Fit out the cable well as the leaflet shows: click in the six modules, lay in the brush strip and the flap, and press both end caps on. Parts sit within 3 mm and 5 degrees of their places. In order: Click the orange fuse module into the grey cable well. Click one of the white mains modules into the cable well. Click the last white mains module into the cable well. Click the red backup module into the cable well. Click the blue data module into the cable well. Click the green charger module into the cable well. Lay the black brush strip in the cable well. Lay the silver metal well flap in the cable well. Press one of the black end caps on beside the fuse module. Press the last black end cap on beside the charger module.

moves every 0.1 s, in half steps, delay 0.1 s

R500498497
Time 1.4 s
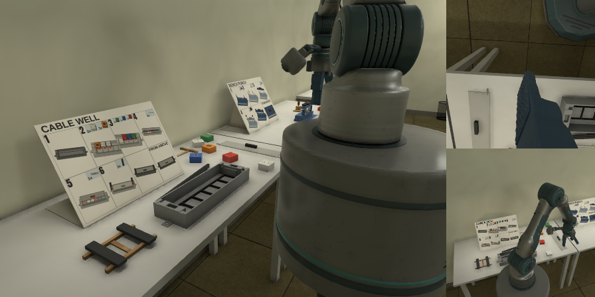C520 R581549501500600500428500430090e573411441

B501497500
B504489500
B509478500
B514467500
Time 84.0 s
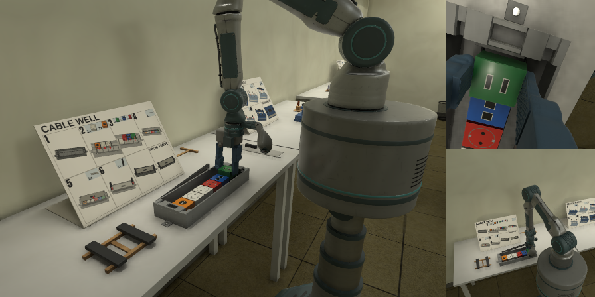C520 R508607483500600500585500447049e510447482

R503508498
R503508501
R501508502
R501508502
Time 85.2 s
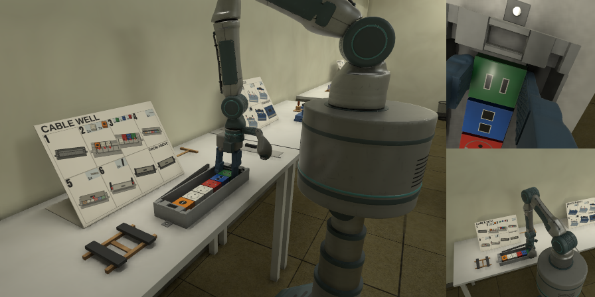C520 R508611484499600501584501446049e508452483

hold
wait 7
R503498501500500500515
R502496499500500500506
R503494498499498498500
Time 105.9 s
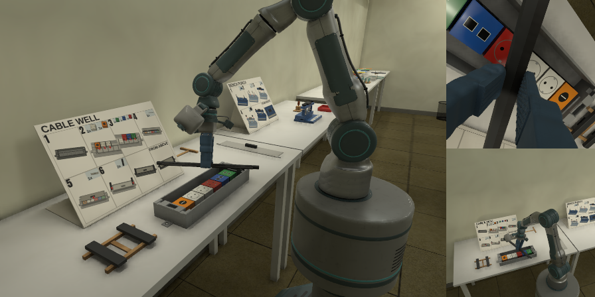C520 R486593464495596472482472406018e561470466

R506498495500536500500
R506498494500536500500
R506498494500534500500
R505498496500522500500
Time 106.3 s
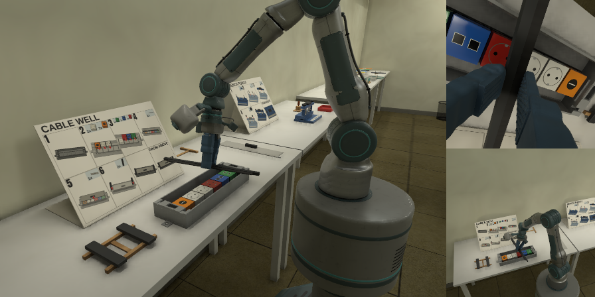C520 R486593463489596474461472412018e564469465

R504496499
hold
hold
R503496497500514500500
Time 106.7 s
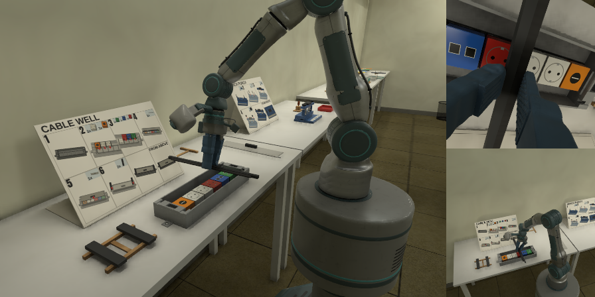C520 R487593463487596476453472417018e565468465

R504496496500530500500
R507496496501538501500
R508498497501536501500
R505498496500536500500
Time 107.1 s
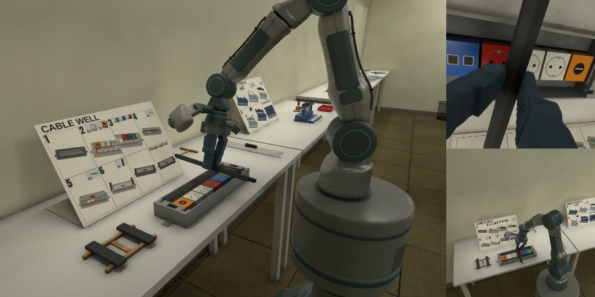C520 R487593462481596480435472430018e569467463

R505498496500536500500
R505496496500536500500
R507496495502536501500
R508496492500536500500
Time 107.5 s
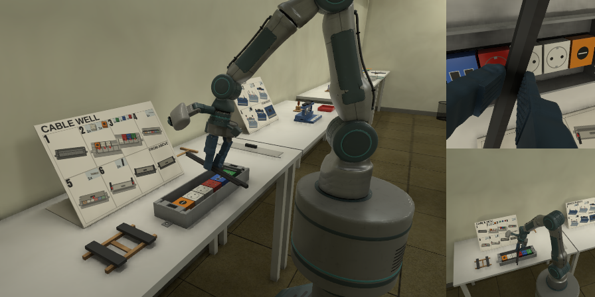C520 R488593461477596485419473449018e572466462

R506498494500536500500
R505498495500536500500
R507498497500536500500
R507496497502536502500
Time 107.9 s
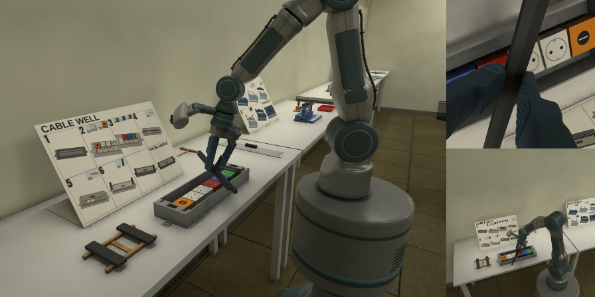C520 R489593460474596491408473472018e575466460

R508496497500536500500
R508498496500536500500
R508498496500538500500
R507498495502538500500
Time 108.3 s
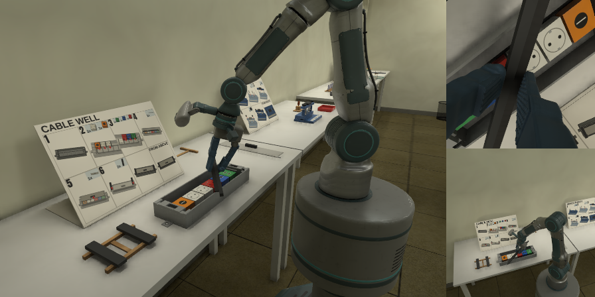C520 R490593459473596497404473493018e576465460

R507496495500536500500
R507496496500536500500
R509496495500536500500
R509498494500538500500
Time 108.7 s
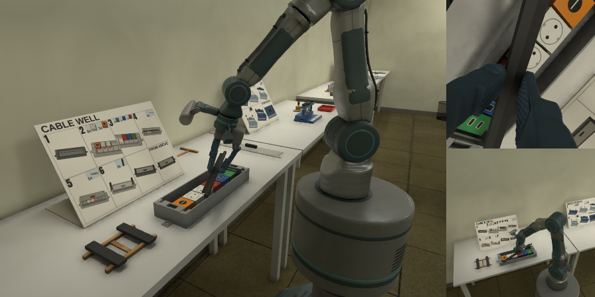C520 R491593458473596506406473521018e577465458

R509498496500536500500
R508498498500534500500
R509500496500532500500
R508506497500526500500
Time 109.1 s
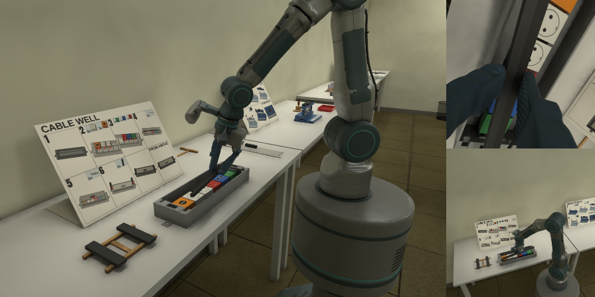C520 R492593457475596512414473544018e577465457

R506514498500518500500
R503520500500510500500
R501522499
R501522499
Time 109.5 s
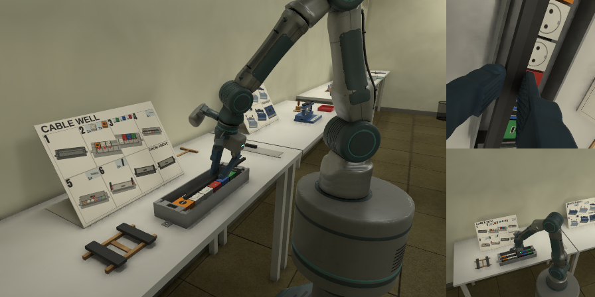C520 R492597457477596514418473551018e573466456

R504520499
R503514500
R503506500
hold
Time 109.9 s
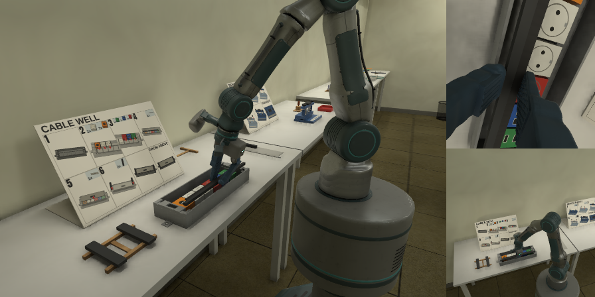C520 R492600457477596514418473551018e570467456

hold
R503498500
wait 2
R501502501500502500500
R500506503
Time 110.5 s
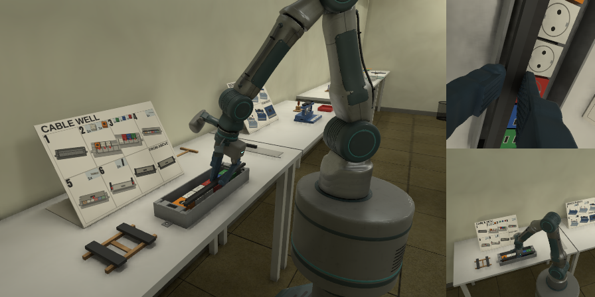C520 R493601457477596514418473551018e570467456

R499508501
R499506499
R501504499
hold
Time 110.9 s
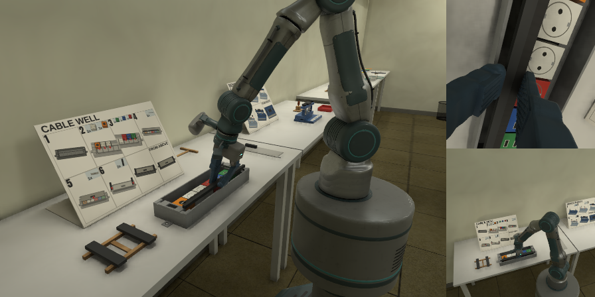C520 R492603457477596515419473552018e567467455

hold
R503498500
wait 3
R504498501
R503500503
R501502504
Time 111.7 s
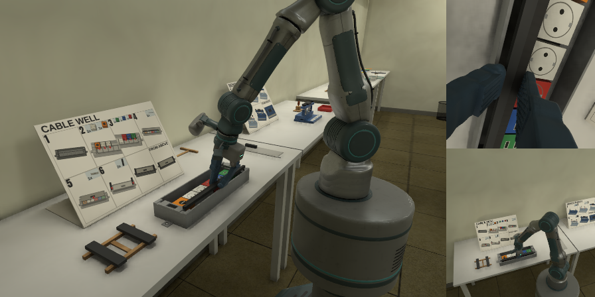C520 R492603457477596515419473552018e567468455

R500502503
hold
hold
hold
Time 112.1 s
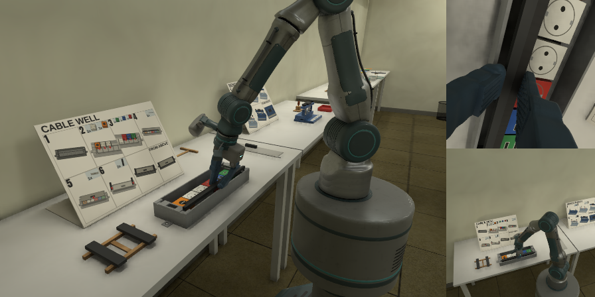C520 R492604458477596515419473552018e566468455

hold
R504498499
R506498500501500499500
hold
R501498501501500499500
hold
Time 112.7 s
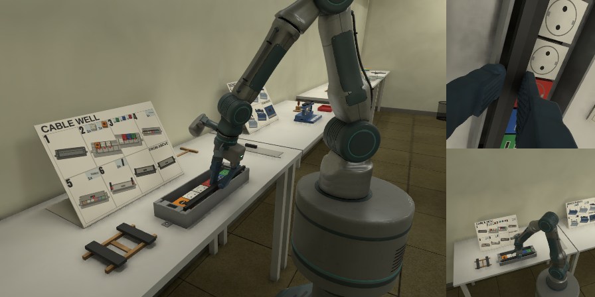C520 R492604458477596515419473551018e566468455

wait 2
R503498500
R501500499
R501500496
R503498500
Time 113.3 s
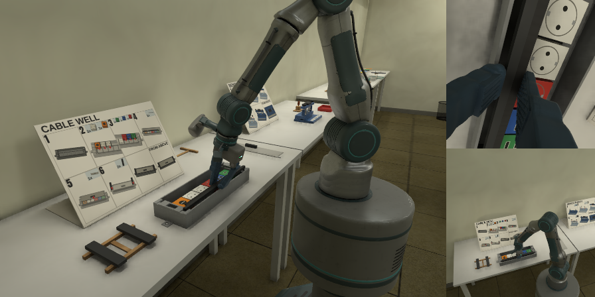C520 R492604458478596515418473551018e566468455

hold
hold
hold
hold
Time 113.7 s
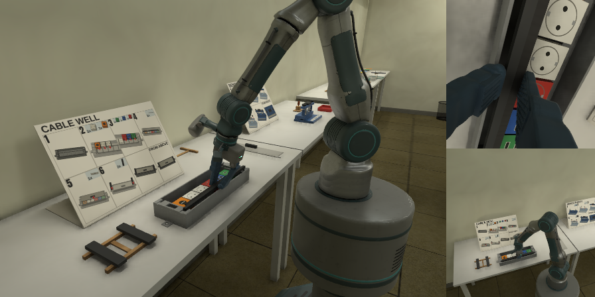C520 R492604458478596515419473551018e566468455

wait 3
R503498500503500500500
hold
R501498499
R503498497
R501498496
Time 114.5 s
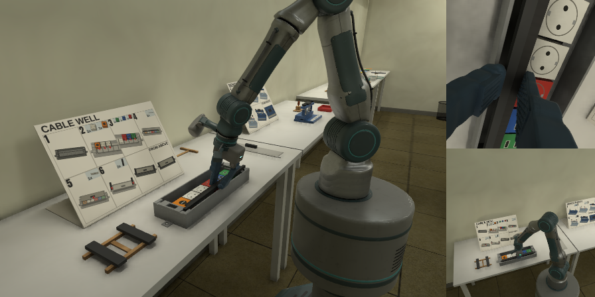C520 R492604458478596517418473551018e566468455

hold
R503498500
hold
hold
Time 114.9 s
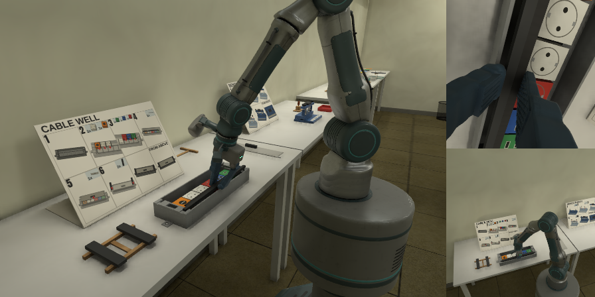C520 R492604457478596517419473551018e566468455

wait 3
R500498500
R500498500499500501500
R499498499
R499498499499500501500
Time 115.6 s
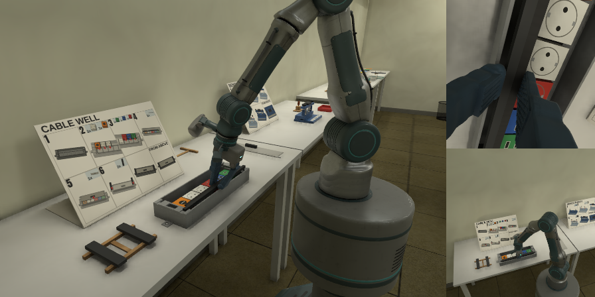C520 R492604457478596516419473552018e566468455

hold
R501496499499500501500
R501496499
hold
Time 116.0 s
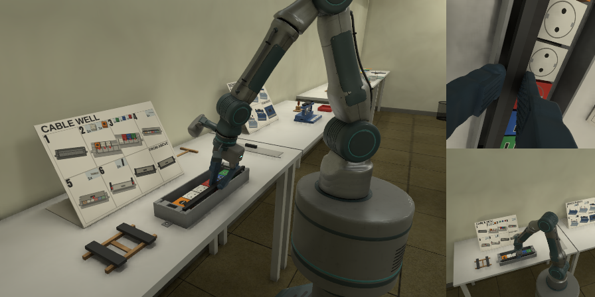C520 R492604457477596515419473551018e566468455

hold
hold
hold
R503498500499500501500
R501498501497500503500
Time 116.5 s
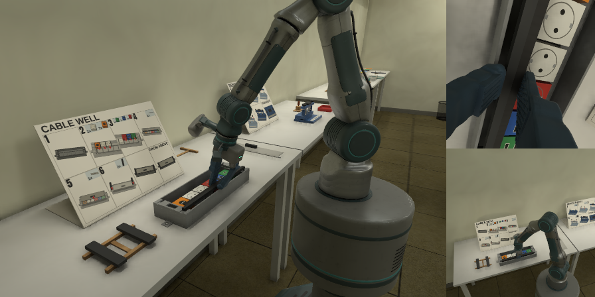C520 R492604457477596515419473552018e566468455

hold
hold
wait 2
R503498500
R504498501499498501500
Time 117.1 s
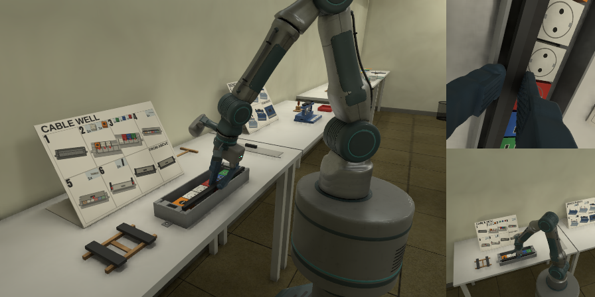C520 R492604457476596514419472552018e566468455

hold
R503498503
R503498503500500500500
hold
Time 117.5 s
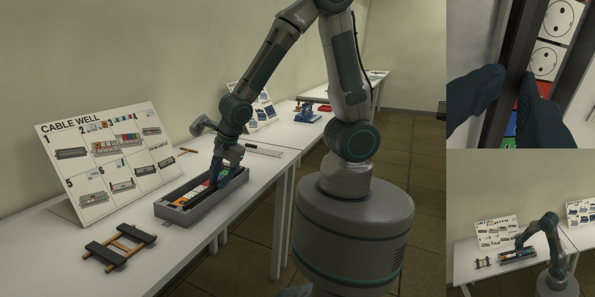C520 R492604458476596513419472552018e566468456

hold
hold
R506498500
hold
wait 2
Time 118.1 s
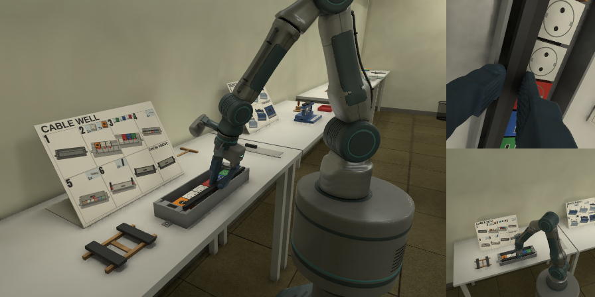C520 R492604458476596513419472552018e567468456

R506500500501500499514
R504500501501500499504
hold
hold
hold
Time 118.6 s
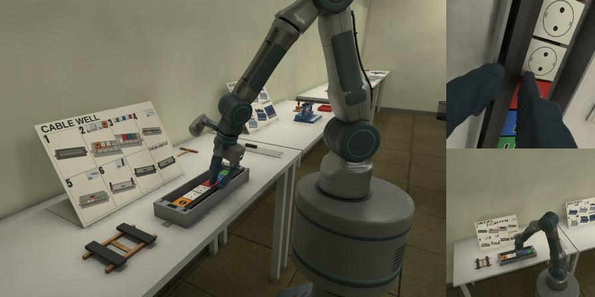C520 R492604458476596513419473552020e566468456

hold
hold
R507494499
R507486499
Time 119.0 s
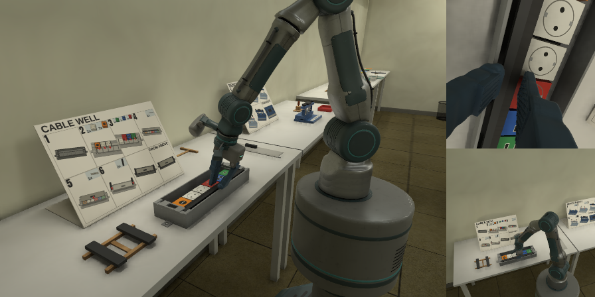C520 R492604458476596514419473552021e567468456

R507470501
R504458507499498501500
R507456518500492500500
R512462533500488500500
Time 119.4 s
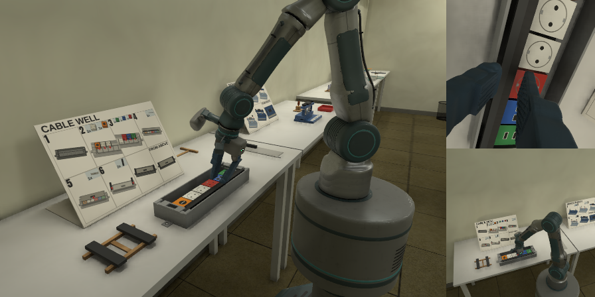C520 R493597459476596513418473550022e574466457

R518474551500480500500
R525486569500474500500
R527496582501470502500
R527500587501468502500
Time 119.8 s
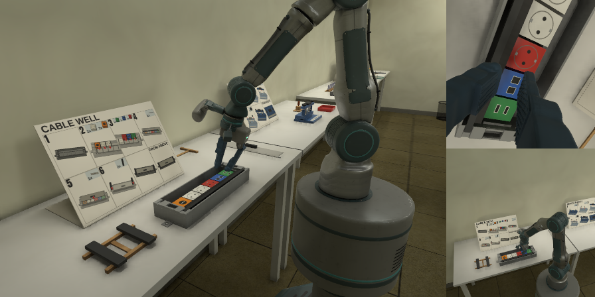C520 R497594472474596508411473535022e581464460

R526498586503466501500
R529498585502466499500
R529498584502466499500
R530498585502466499500
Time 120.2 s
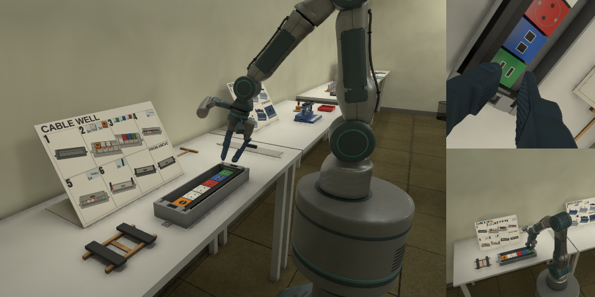C520 R502594490473596502405473513022e582464464

R530502587502464499500
R529504589502464499500
R528504588502466500500
R530502584502466500503
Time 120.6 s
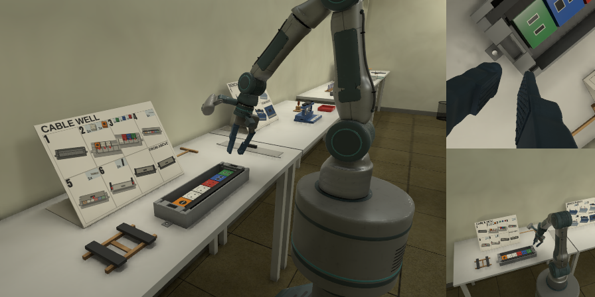C520 R508595507473596495405472490022e580465471

R531502583504466500500
R530502585502466500500
R531502586502466500496
R532504588502466500500
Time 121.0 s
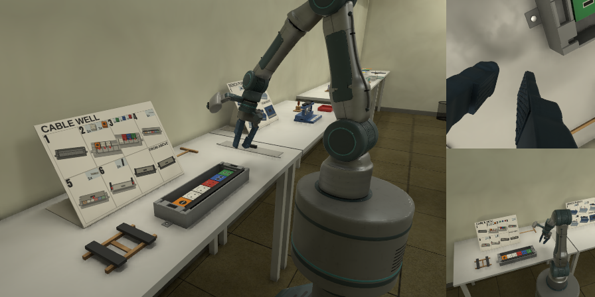C520 R514595525474596489410472467025e576468481

R531504589502466498500
R528502587502466498500
R527504586502466499500
R531506586502466501500
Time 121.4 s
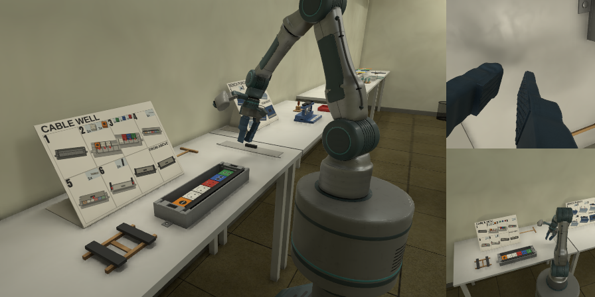C520 R520596543477596484421472446021e574472493

R532506588500468500500
R534504589500468500500
R530506580501470498500
R525510570503474499500
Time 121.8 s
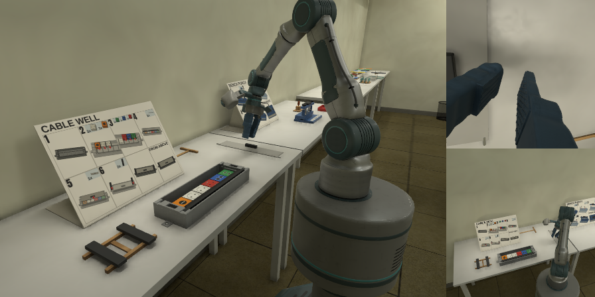C520 R526598561481596478436471429021e572478507

R520516555503480499500
R520522543503484500500
R517528532501490498500
R515532526501494498500
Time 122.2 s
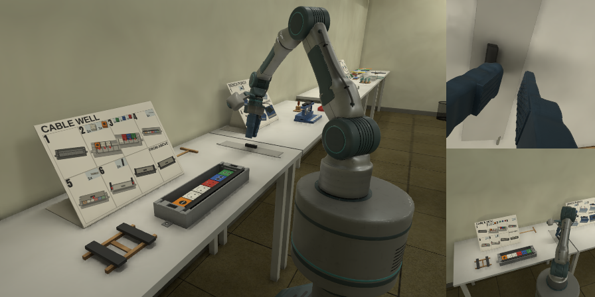C520 R530603571484596477445472421021e571484516

R511530518500496500500
R508524512
R507516507500498500500
R506510505
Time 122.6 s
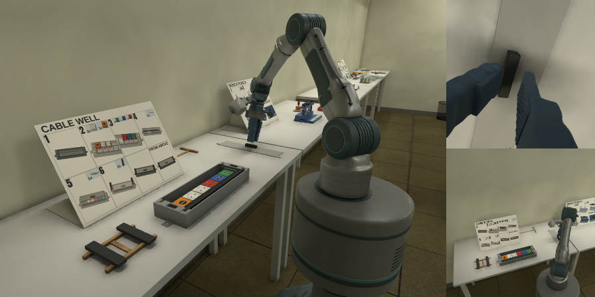C520 R532608574484596476447472420021e571487520

R503504503
hold
hold
hold
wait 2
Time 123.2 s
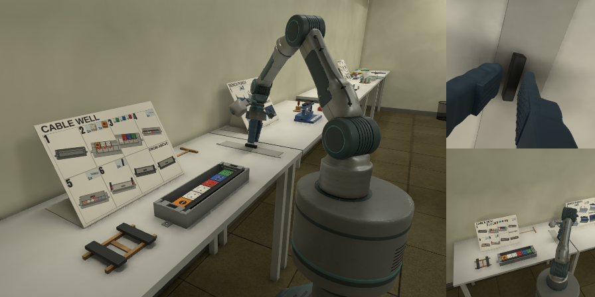C520 R533609575485596476447472420021e571488521

R498496496
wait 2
R500498497
hold
R498498496
R496500496
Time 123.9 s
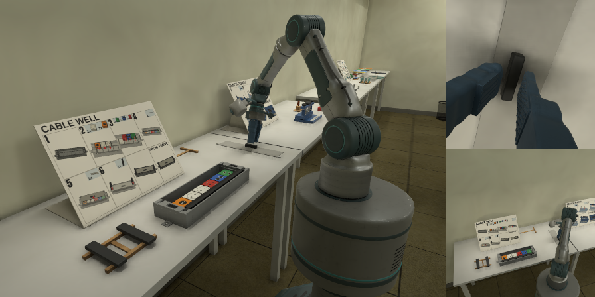C520 R532609575485596476447472420021e571488521

R491504495
R491506495
R494508495
R497508494
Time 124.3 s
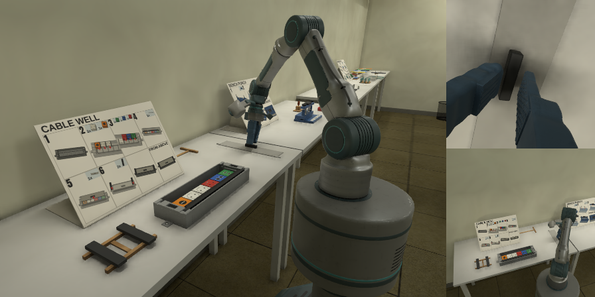C520 R531611574485596476447472420021e570489521

R498508496
R498508496
R500510497
R500512497
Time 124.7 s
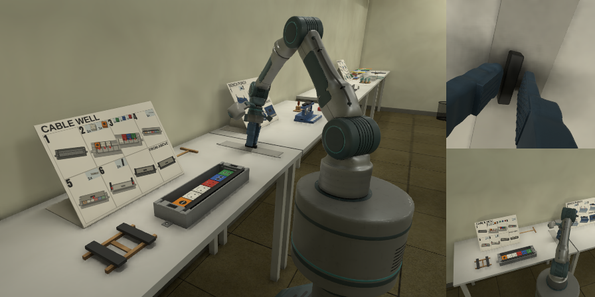C520 R531613574485596476447472420021e569490522

R500510497
hold
hold
hold
hold
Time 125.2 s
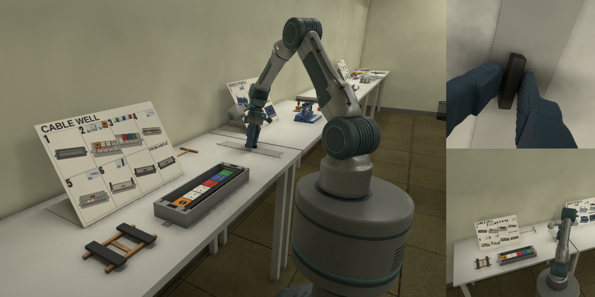C520 R531614574485596476447472420021e569490523

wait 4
R503500500
R504500501
hold
hold
hold
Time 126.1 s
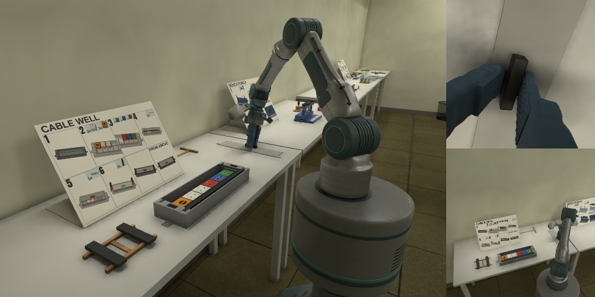C520 R531615574485596476447472420020e569491523

R501498499500500500480
hold
hold
R500498497
hold
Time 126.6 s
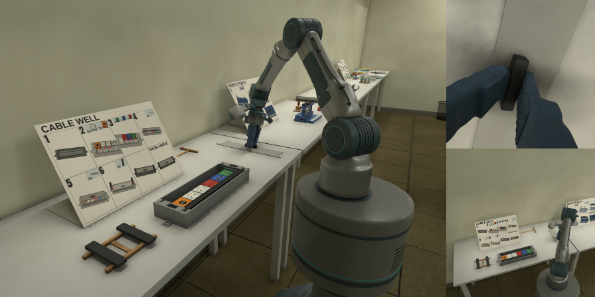C520 R531615574485596476447472420014e569491523

hold
R500494497
R500488497
R500480497
R497472497
R499466499
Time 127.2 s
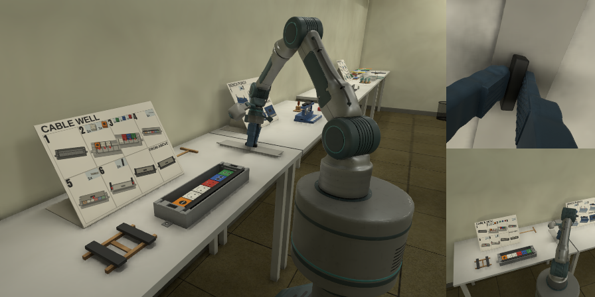C520 R531612574485596476447472420014e570489522

R500462500
R501462499
R501468499
R501478499
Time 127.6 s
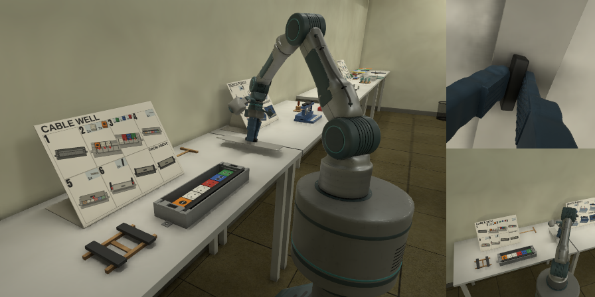C520 R531605574485596476447472420014e571487519

hold
hold
hold
R498492493
R497484489503502500500
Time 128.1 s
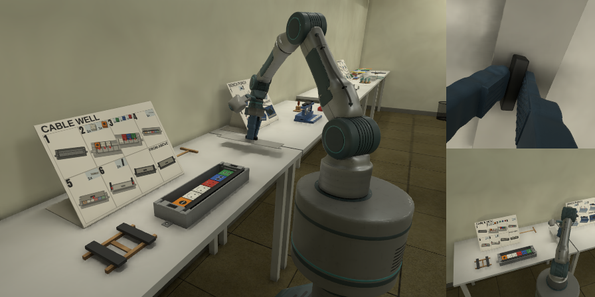C520 R531604574485596476447472420014e571486518

R492474482503504500500
R489464473500506500500
R485460464500510500500
R481460458500512500500
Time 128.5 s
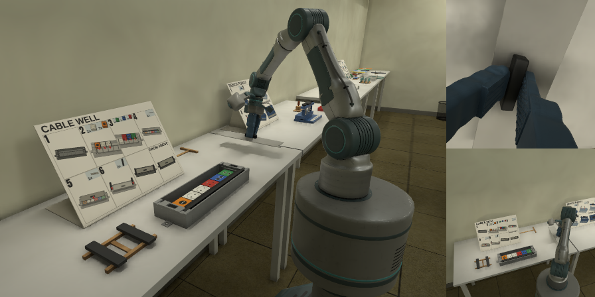C520 R529599570484596478444472422014e572482512

R480468450500516500500
R478476445500520500500
R478486440500524500500
R477490436500526500500
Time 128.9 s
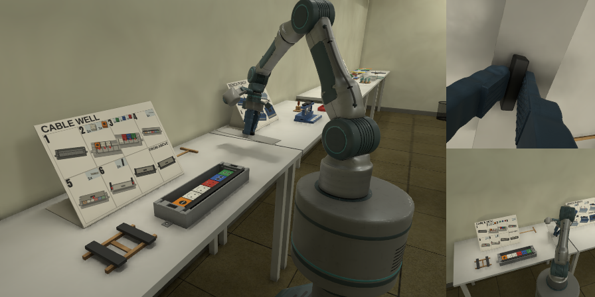C520 R525594561482596481434473429014e573476503

R476494431499526502500
R475494428499526502500
R476496429500526500500
R476496432500526500500
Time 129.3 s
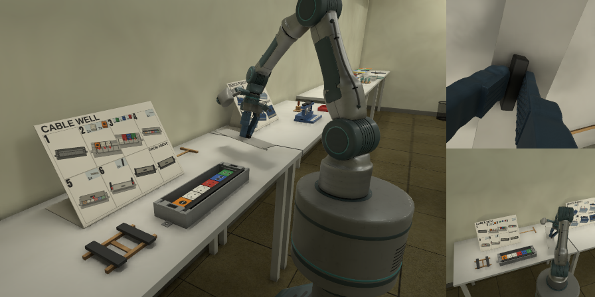C520 R520594547478596484422473443014e574472493

R474496431499528502500
R472494430499528502500
R470494431500526500500
R471494432500526500500
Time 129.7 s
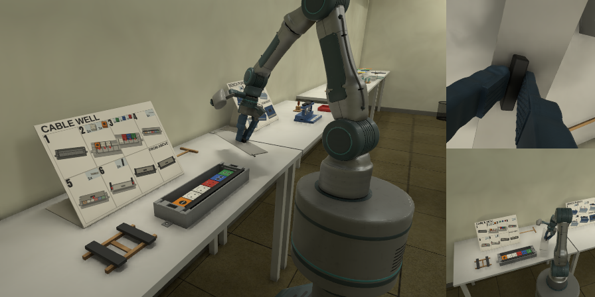C520 R514594533475596489412473460014e575468483

R472496434500526502500
R475496434500526502500
R476498436500526502500
R475500433500526500500
